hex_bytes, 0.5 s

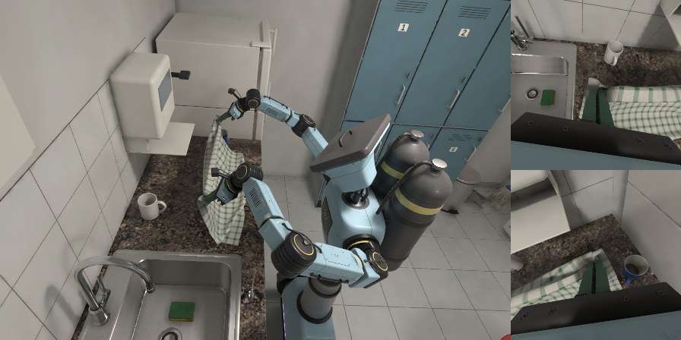R -110 801 1331, -73 67 15, 19 -1 98, 3. L -107 801 768, -67 73 14, 21 0 98, 3. Camera 1064, 5 65 76, 100 -8 0

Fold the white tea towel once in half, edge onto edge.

76074CD0B7E3826802F477C374DD0A80385B805F4C
